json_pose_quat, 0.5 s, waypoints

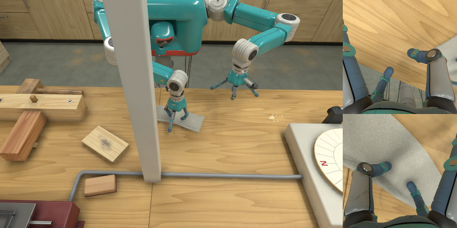R 462 86 864, 0 -1 -100, 30 95 -1, 42, tips 0 -28 123, 96 0 109, 0 27 123, -95 0 110. L 421 332 979, 0 1 -100, 97 -22 0, 38, tips 0 26 123, 96 0 109, 0 -26 123, -95 0 110. Camera 1118 84 1642, -65 -2 -76, -3 100 0
{"right": {"position": [0.462, 0.086, 0.864], "rotation": [0.000, 0.153, 0.988, -0.003], "gripper": 0.042, "thumb": [0.000, -0.028, 0.123], "index": [0.096, 0.000, 0.109], "middle": [0.000, 0.027, 0.123], "ring": [-0.095, 0.000, 0.110]}, "left": {"position": [0.421, 0.332, 0.979], "rotation": [0.004, -0.782, -0.623, -0.001], "gripper": 0.038, "thumb": [0.000, 0.026, 0.123], "index": [0.096, 0.000, 0.109], "middle": [0.000, -0.026, 0.123], "ring": [-0.095, 0.000, 0.110]}}

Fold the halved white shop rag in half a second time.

{"right": {"position": [0.461, 0.086, 0.859], "index": [0.097, 0.000, 0.109], "middle": [0.000, 0.027, 0.124], "ring": [-0.096, 0.000, 0.108]}, "left": {"position": [0.420, 0.332, 0.979], "gripper": 0.039, "thumb": [0.000, 0.025, 0.123], "index": [0.095, 0.000, 0.109], "ring": [-0.097, 0.000, 0.108]}}
